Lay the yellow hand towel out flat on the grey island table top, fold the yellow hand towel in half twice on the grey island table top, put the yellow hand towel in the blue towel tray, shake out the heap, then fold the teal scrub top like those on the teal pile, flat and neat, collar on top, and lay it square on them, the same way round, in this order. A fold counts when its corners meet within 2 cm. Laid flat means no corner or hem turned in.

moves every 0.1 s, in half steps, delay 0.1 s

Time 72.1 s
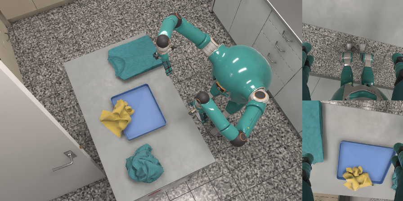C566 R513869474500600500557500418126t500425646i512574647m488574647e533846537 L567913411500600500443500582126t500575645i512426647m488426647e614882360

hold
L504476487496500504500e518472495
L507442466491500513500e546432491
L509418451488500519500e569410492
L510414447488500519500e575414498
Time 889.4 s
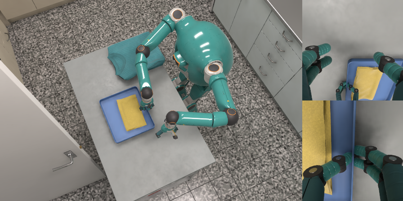C566 R490943434497600499589503545000t500493643i512509645m488507645e484886509 L516903376488599494410486459069t500544646i512457647m488457646e598849381

R534500510500502497500
R533500511501502499500
R532498513501502499500
R529498513501502499500
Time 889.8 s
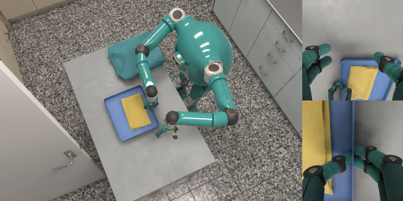C566 R497943436498600499590502544000t500493643i512508645m488507645e484888510 L516903376488599494410486459069t500544646i512457647m488457646e598849381

R527498511501502499500i500483492m500487494
R529498510501502499500
R529498510501502499500
R522498509
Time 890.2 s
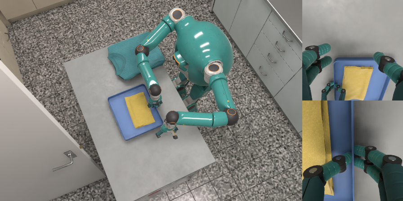C566 R504943438499600500591501542000t500493643i512508645m488507645e483889510 L516903376488599494410486459069t500544646i512457647m488457646e598849381

R509498505500502500500
hold
hold
Rt500518489i500485492
Rt500509496i500492497m500494498
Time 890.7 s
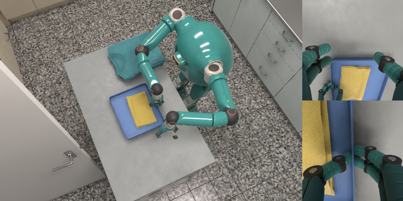C566 R505943439499600500591501542000t500493643i512508645m488507646e483889511 L516903376488599494410486459069t500544646i512457647m488457646e598849381

Rt500499500i500500501m500500501
Rt500498500i500502500m500501500
Rt500497499i500503499m500503499
R500500500t500497499i500503499m500504499
Rt500493501i500507500m500509500
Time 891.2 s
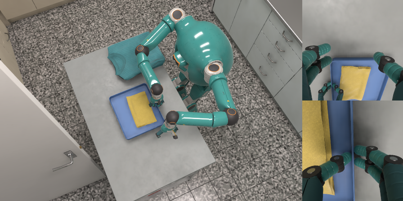C566 R505943439499600500591501541004t500490643i512511645m488510645e483889511 L516903376488599494410486459069t500544646i512457647m488457646e598849381

Rt500492502i500507501
Rt500493502m500506501
Ri500503501
Rt500497501i500502501
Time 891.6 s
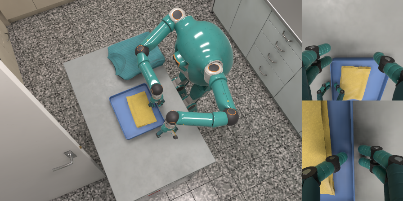C566 R505943439499600500591501542020t500481645i512518646m488518646e483889511 L516903376488599494410486459069t500544646i512457647m488457646e598849381

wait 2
R500484500m500501500 L500496503
R500468500 L500494506
R500458500 L500492508
R499456504t500495500i500505500m500505500 L499490513t500504500i500496500m500496500
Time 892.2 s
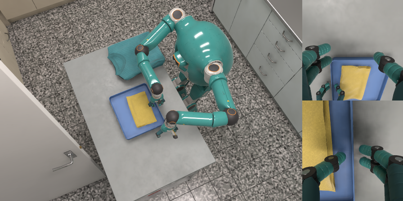C566 R505938439499600500591501542021t500480645i512518646m488519646e483886510 L516902377488599494410486459069t500544646i512457647m488457646e598849381

R494448516t500492500i500508500m500507500 L498486526
R489438527499500504500t500496500i500504500m500504500e476460521 L498482541499500501500t500504500
R485434538497500506500t500491500i500510500m500510500e470438530 L498480550t500506500i500495500m500495500e499488504
R484434539497500506500t500496500i500504500m500504500 L498480550500500503500t500504500i500496500
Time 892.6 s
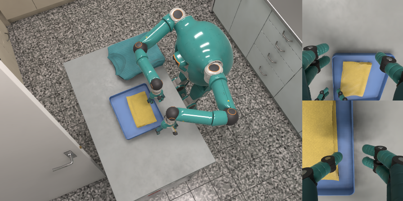C566 R504928442498600499591502541033t500474645i512524646m488524646e480881513 L516899382487599494410486459076t500547646i512454647m488454646e598849381

R485434538497500506500t500489500i500512500m500512500e476440532 L497482551500500503500t500507500i500493500m500493500
R489436539497500506500t500497500i500504500m500503500e479434532 L497486551t500503500i500497500m500497500
R489432536499500507500t500490500i500511500m500510500e483428533 L498482550499502501500t500508500i500492500m500492500
R488434540499500507500t500496500i500504500m500504500e486428536 L498482550t500502500i500498500m500498500
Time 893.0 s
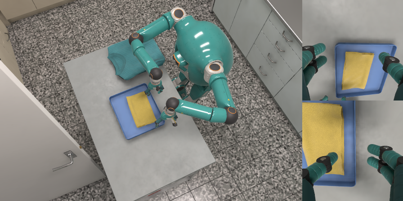C566 R500912452492600496591509541050t500466645i512533647m488533647e473863522 L515895394485599493410484459089t500554646i512448647m488448647e596846381

R483444552499500504500t500489500i500511500m500511500 L498482550500500503500t500508500i500492500m500492500
R478452563499500504500t500497500i500503500m500504500 L497480551t500502500i500498500m500498500
R474458568499500504500t500490500i500510500m500510500e478464569 L496478555499500501500t500508500i500491500m500491500
R472458569499500504500t500496500i500504500m500504500e484448574 L496480555t500502500i500498500m500498500
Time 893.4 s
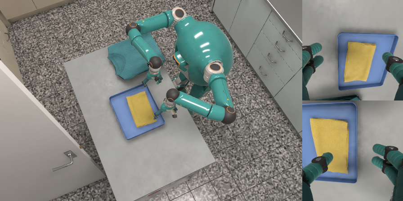C566 R497901461488599495590513541066t500458646i512541647m488541647e470856530 L515891404484598492410482460101t500560646i512442647m488442647e593845382

R474460568499500504500t500489500i500511500m500511500 L497480554500500503500t500508500i500492500m500491500
R474464568499500504500t500496500i500504500m500504500 L497484554t500502500i500498500m500498500e475484507
R472458567499500504500t500490500i500510500m500511500 L496480553t500508500i500491500m500492500
R469458569499500504500t500497500i500503500m500503500 L496480553499500501500t500503500i500497500m500498500
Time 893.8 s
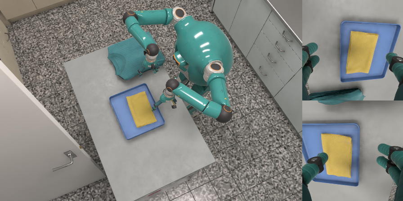C566 R490892478484599493590517541084t500449646i512550647m488550647e466847550 L514886417482598492411480460114t500566646i512435647m488435647e586841383

R471460568497500506500t500490500i500510500m500510500e501470579 L497482554t500508500i500492500m500492500
R473464565t500484500i500516500m500516500e511458580 L498482552
R485478540500500503500t500483500i500516500 L499488531
R494492513t500489500i500514499m500513499 L499496510m500499500
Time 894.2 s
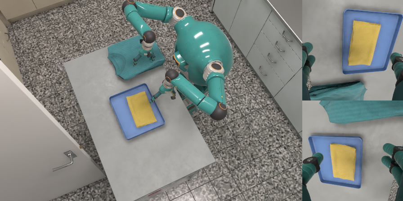C566 R484884491482598491589520541105t500438646i512560647m488561647e466842563 L513883427482598491411480460126t500574646i512427647m488427647e580838385

R499502499t500493499
Rm500504500
Rt500498500
L501498501
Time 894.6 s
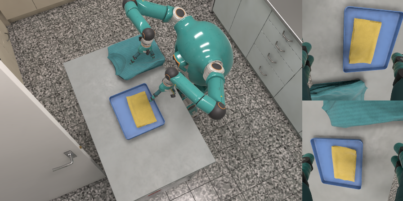C566 R483883492481598491589521541126t500425645i512574646m488574646e466841565 L513883428482598491411480460126t500575646i512426647m488426647e579838385

L501498501
L501498501
hold
hold
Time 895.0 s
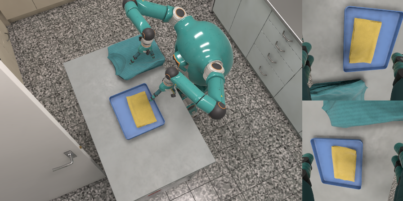C566 R483883492481598491589521541126t500425646i512574646m488574647e466841565 L513882429482598491411480460126t500575646i512426647m488426647e580838385

B499500500
B492500500
B480500500
B466500500
L509496505500500503500 B454500500
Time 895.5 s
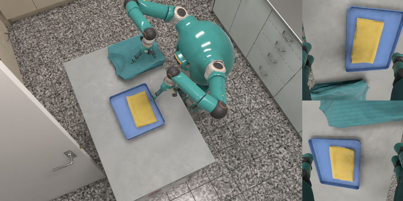C566 R489884495481598492589520541126t500425646i512574646m488574647e473841568 L519883431482598491411480460126t500575646i512426647m488426647e586838388

L507496504 B445500500
B440500500
B438500500
B440500500
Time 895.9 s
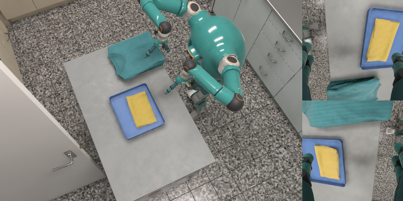C566 R513883506481598491589521541126t500425646i512574646m488574647e496841579 L543882442481598492411479460126t500575646i512426647m488426647e610838399

B445500500
B453500500
B464500500
B477500500
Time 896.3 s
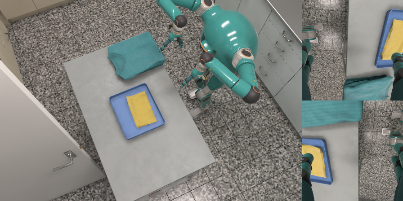C566 R533883515481598491589521541126t500425646i512574646m488574647e515841587 L563882451481598491411479460126t500575646i512426647m488426647e629838407

B490500500
hold
hold
hold
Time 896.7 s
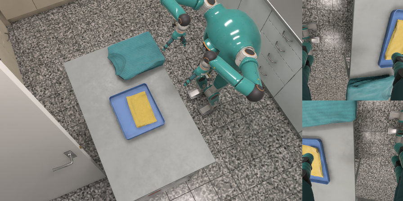C566 R535883516481598491589521541126t500425646i512574646m488574647e518841589 L564882452481598491411479460126t500575646i512426647m488426647e631838408

hold
hold
hold
hold
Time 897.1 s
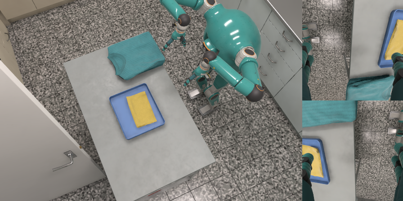C566 R535883516481598491589521541126t500425646i512574646m488574647e518841588 L564882452481598491411479460126t500575646i512426647m488426647e631838408

hold
hold
hold
hold
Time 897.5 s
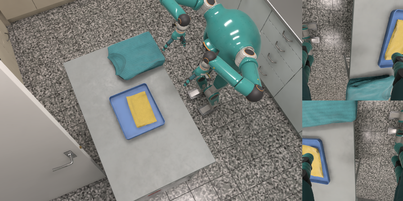C566 R535883516481598491589521541126t500425646i512574646m488574647e518841588 L564882452481598491411479460126t500575646i512426647m488426647e631838408

hold
hold
hold
hold
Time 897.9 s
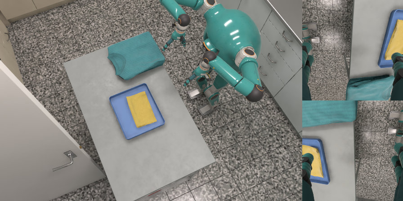C566 R535883516481598491589521541126t500425646i512574646m488574647e518841588 L564882452481598491411479460126t500575646i512426647m488426647e631838408

hold
hold
hold
hold
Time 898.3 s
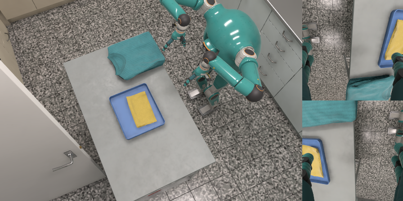C566 R535883516481598491589521541126t500425646i512574646m488574647e518841588 L564882452481598491411479460126t500575646i512426647m488426647e631838408

done
